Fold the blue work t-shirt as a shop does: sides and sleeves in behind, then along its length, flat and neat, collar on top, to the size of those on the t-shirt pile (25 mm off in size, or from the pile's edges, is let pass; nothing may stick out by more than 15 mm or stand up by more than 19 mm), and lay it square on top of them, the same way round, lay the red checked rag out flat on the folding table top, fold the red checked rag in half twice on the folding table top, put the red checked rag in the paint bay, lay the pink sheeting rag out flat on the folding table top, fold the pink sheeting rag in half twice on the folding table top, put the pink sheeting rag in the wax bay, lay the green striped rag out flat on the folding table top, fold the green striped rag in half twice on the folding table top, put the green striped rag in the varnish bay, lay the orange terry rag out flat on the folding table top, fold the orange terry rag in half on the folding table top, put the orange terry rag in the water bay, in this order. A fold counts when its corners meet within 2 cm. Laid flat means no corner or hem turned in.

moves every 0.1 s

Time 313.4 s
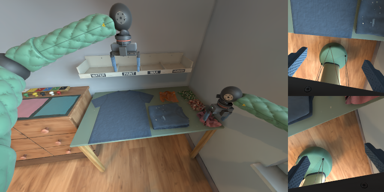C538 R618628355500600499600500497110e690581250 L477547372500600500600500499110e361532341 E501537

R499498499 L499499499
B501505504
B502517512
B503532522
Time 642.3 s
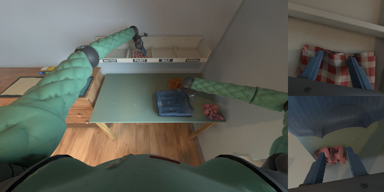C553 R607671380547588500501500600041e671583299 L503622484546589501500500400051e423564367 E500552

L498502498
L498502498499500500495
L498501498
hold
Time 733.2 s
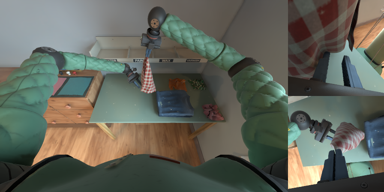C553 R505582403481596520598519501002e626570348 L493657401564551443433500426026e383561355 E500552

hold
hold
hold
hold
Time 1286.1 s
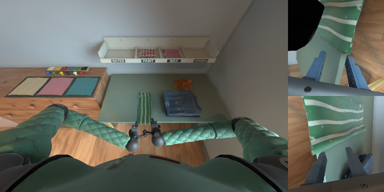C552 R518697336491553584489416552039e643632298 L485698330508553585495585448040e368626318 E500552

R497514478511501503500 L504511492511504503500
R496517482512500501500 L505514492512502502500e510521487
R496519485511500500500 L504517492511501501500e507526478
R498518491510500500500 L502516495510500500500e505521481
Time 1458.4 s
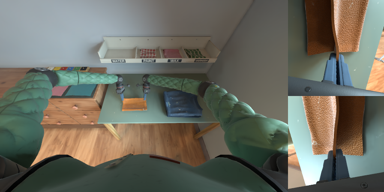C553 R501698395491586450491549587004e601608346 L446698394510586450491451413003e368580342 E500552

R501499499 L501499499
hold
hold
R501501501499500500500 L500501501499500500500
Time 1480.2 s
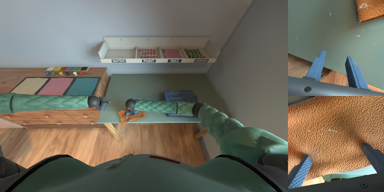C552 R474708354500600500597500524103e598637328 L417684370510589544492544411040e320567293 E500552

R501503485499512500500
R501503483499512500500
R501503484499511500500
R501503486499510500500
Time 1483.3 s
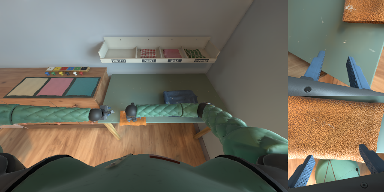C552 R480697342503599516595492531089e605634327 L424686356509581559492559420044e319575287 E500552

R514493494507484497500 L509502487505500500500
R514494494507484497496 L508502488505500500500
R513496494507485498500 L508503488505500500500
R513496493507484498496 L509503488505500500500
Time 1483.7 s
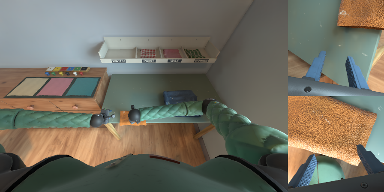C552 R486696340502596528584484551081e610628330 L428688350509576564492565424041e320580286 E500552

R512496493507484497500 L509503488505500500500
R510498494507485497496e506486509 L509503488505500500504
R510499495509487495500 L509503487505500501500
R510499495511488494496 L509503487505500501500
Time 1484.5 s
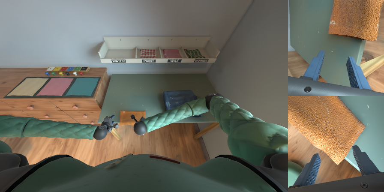C552 R494695335500584555553453571065e613620335 L435692340509565576492576436045e323591286 E500552

R509503493512489493500 L508506485505500500503
R509503493512489493496 L509506485506500500500
R508503493512489493500e492494508 L508506486506500500496
R507504493511489493496 L508507487506500500500
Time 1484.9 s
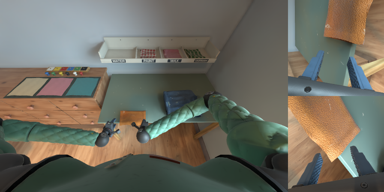C552 R497697332498572569535436568057e610619338 L438695334509558581492581442048e326598286 E500552

R507505494511489493500 L509508488506500501500
R506505494512489493497e497504499 L509508489506500501500
R505505494512490493500e502512491 L509508490506500500500
R506506494512491492497e504516486 L509509491507500500500
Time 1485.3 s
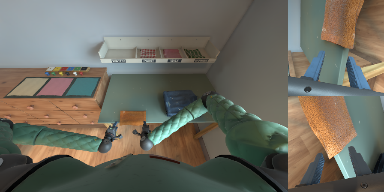C552 R500700329493560580517422560050e609621337 L441699329509551586491586450044e330606286 E500552

R506508494513493492500e503519484 L509510491508500500500
R505510494514494492500e501521482 L510512491508500500500
R505512494515494491500e500521482 L509514493509500500500
R504513496514495491500e501520482 L509513495509500500500
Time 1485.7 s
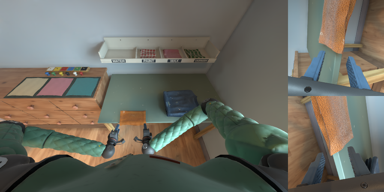C552 R501705327491543590500410543047e609630329 L445705327509540591491592461044e335615286 E500552

R503513499512496493500e503519481 L507513497509500500500
R503511501510497496503e505517480 L505512498508500500500
R502508501507498498500e506513483 L503509500506500501500
R501506501505499500500e504509488 L502506501503500501500
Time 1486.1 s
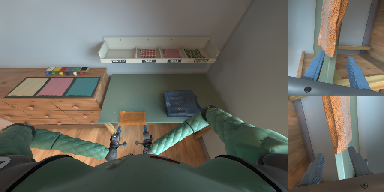C552 R502710328490530595491405529050e611637321 L447710326509529595491596472044e340622286 E500552

R501502501502500501494e502505494 L501502500501500500500
hold
R500499499500500500500
L501499500
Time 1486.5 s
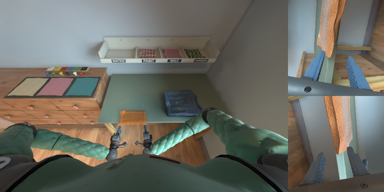C552 R502711328490528595492404528044e612638320 L447711326509528596491596473044e341622286 E500552

R501499499
hold
hold
hold
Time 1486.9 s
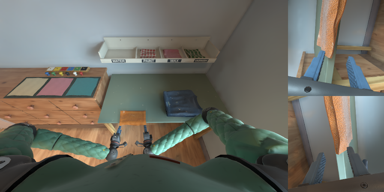C552 R502711328490528595492404527044e612638319 L447711327509528595491596473044e341623286 E500552

R500498505e502500498 L502498506
R499498510e505501496 L502498512
R499499512e506501495 L503498515
R499499513500500500503e505501495 L503498514500500500503
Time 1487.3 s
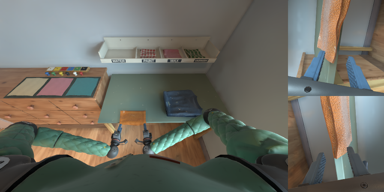C552 R501711333490528595492404528044e614639318 L448711332509528595491596473044e341622288 E500552

R500499512 L502497514
R500499511 L502497514
R499498512500500500496 L503498514501500500496e504498510
R499498511500500500487 L503499513500500500487
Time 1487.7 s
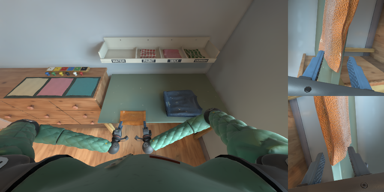C552 R501711338490528595492404528045e615638318 L449710338509528596491596473047e342621291 E500552

R500498507 L501498507
R501497501501500500492 L500497501500500501481
R501497497 L500497498
R501497497500500500490 L500496498500500500490
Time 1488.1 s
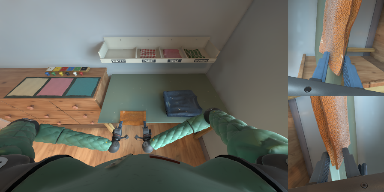C552 R501710339490528596491404527019e615638318 L449710339509528596491596473018e342621292 E500552

R502496498500500500490 L500496498500500500490
R502496499500500500493 L501497498500500500495
R501497499 L501497498
R501497499500500500493 L500497498501500500495
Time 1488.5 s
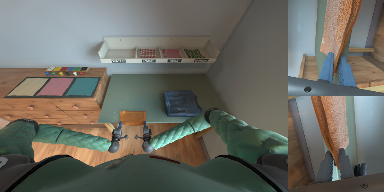C552 R501709339490528595491404527007e615637318 L448709339509528596491596473007e342620291 E500552

R501497499 L500497499
L501497499500500500500
R501498499
hold
hold
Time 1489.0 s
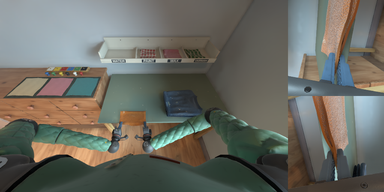C552 R501709339490528595491404527007e616637318 L448708339509528596491596473007e341620291 E500552

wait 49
L500498499
R501498499
hold
hold
hold
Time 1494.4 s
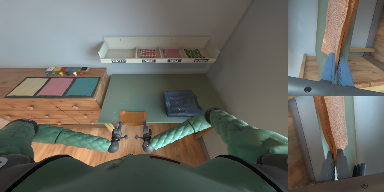C552 R501708339490528595491404527007e616637318 L448708339509528596491596473007e341620291 E500552

R501497500499500500500 L501497500499500500500
R500494502497500500500 L501494501498500500500
R501490504496500501500 L501490503496500500500
R501487505495500500500e506488508 L501487505494500500500
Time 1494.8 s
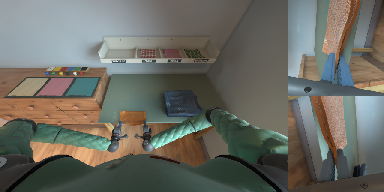C552 R501706340490532594492405531007e617636319 L448706340509531594491595469007e340618291 E500552

R501485506494500500500e506486510 L501484506494500500500
R501483508493500500500 L500483507493500500500
R501481508490500500500 L500480508490500500500
R500480509488500500500 L500478509488500500500e490475510
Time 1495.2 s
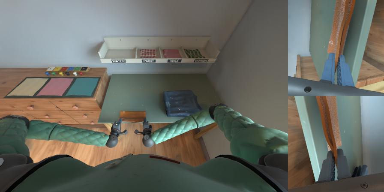C552 R501700343490543590491410542007e621630322 L448699343509543590491590458007e336611292 E500552

R500477510487500500500 L500476510487500500500
R500474511486500500500e510477514 L500475511486500500500
R500473513487500500500e509475516 L499474512487500500500
R499473514488500500500e507475515 L499473514488500500500
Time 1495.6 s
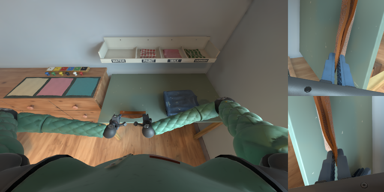C552 R501689348490560579491420559007e626620328 L448689348510560580491580441007e331599296 E500552

R498471516488500500500e506475514 L499471517488500500500
R497470519488500500500e505474515 L499469519488500500500
R497469520488500500500e502473517 L497469520488500501500
R495468520489500500500e500472518 L495468522489500500500
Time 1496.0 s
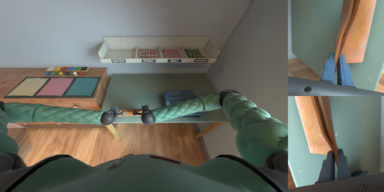C552 R499676357490574567491432573007e628609334 L447676356509573568491568427007e328586300 E500552

R495467521490500500500 L495468522490500500500
R495466522491500500500 L495467521491500500500
R495464524493500500500 L494464523493500500500
R494463525495500500500 L492463524494500500500
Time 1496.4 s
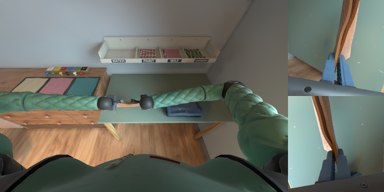C552 R497662366490582557491443581007e628598340 L444662366510581557491558419007e326573302 E500552

R493462527495500500500e493473517 L492461526495500500500e499471506
R492462527495500500500e491473517 L492460526495500500500e501472507
R491463526496500500500e490476515 L491462526495500501500e500475506
R491462524496500500500e489477514 L491461525496500501500e500477506
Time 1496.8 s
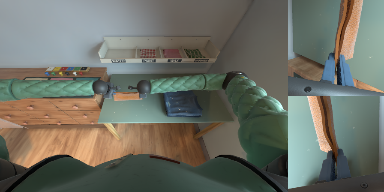C553 R493646378490586551491448585007e625586346 L440646378510586551491551415007e324561303 E500552

R492461525496500500500e489477514 L490459525497499501500e501478504
R492460526497500500500e489478513 L490458525497499501500e501480504
R492459527498500500500e487478513 L491459525e503481504
R491458527498500500500e486476513 L491459526498500501500
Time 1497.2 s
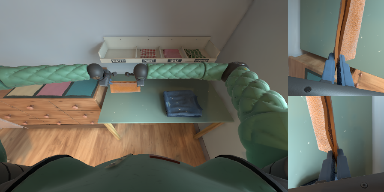C553 R489629390490588546491453588007e621576352 L435628389509588547491548413007e323551303 E500552

R491457527498500500500 L491459526497500501500
R492457526498500500500 L491459526497500501500
R492460525498500500500 L491460527
R492458526 L490460528499500501500
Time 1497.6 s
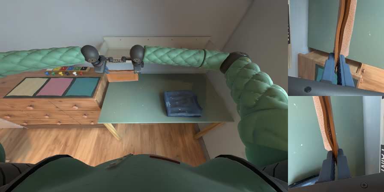C553 R484611402490590543491456589007e615565356 L431611401508590544491544411007e325544305 E500552

R491457526499501500500 L490458528499500502500e510484514
R490457526e479478511 L490457527e510483514
R490457528499500500500 L490457528499500502500e510487515
R491460527 L492461528e512487517
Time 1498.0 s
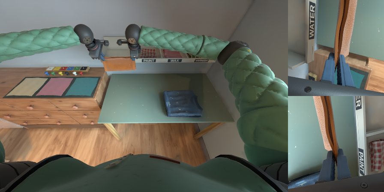C553 R479593415490590542491457590007e608555360 L426593414506590542490543410007e327537308 E500552

R493470529 L493469529500499502500e514490519
R493476532 L494475532e516492521
R495483535 L495483535
R495488537501500500500 L496490538501500501500
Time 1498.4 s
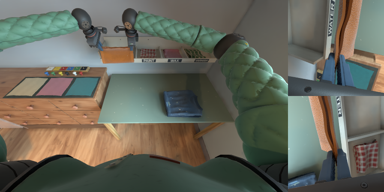C553 R476582429490591541491458590007e601549363 L423583429505591542490542410007e332532314 E500552

R495490541502500500500 L496493541502500502500
R495491543 L495493541502500502500
R496493544503500501500e471498507 L496493542502500501500e524498527
R497494543 L497493543502500501500
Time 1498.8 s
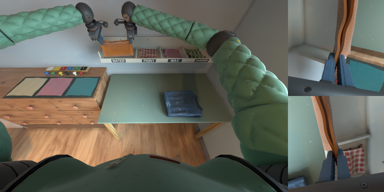C553 R473579448490590543491456589007e592547365 L421580447504590543489543411007e340531323 E500552

R498494542503500500500 L498493543502500502500
R498495540 L498494541503500502500
R499497537502500500500 L499496538
R501498534503500500500 L500498534502500501500e530504527
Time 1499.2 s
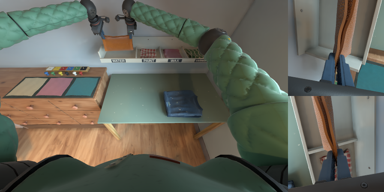C553 R472578466490589545491454589007e581546367 L419579466502589545488545412007e350531333 E500552

R501500532 L501499531503500501500e529504525
R502502530503501500500 L501500529503500502500e529508524
R501503529 L501503528502500502500e531511525
R502505529503500500500 L501505527502500501500e531512524
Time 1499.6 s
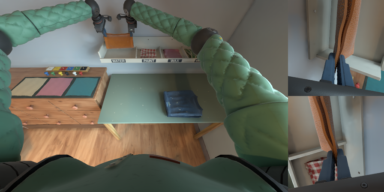C553 R472580481490588547491452587007e572546367 L419580480501588548487547413007e359532340 E500552

R501508528503500500500 L500509526503500501500e530512522
R501511526503500500500 L499510525503500502500
R501512523503500500500 L500510524
R502512520503500500500 L502511521502500501500
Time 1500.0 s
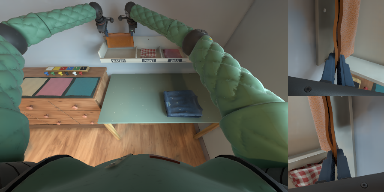C553 R472584493490586550491449586007e562547368 L419585492500587550486550414007e368535346 E500552

R503510514 L501510515503500501500
R502507509502500500500 L502506510
R502502503 L501501504
R502499498
